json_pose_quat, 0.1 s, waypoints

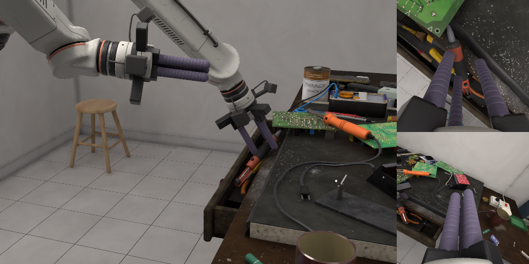R 675 136 1174, 95 30 -12, 23 -37 90, 10. L 747 431 930, 43 27 -86, 80 -56 22, 46. Camera 928 -655 1347, -30 90 -33, 95 32 0
{"right": {"position": [0.675, 0.136, 1.174], "rotation": [0.266, 0.565, 0.493, 0.606], "gripper": 0.010}, "left": {"position": [0.747, 0.431, 0.930], "rotation": [0.014, -0.845, -0.466, -0.261], "gripper": 0.046}}

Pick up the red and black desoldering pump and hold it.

{"right": {"position": [0.674, 0.135, 1.175]}, "left": {"position": [0.752, 0.433, 0.919], "rotation": [0.013, -0.845, -0.466, -0.262]}}
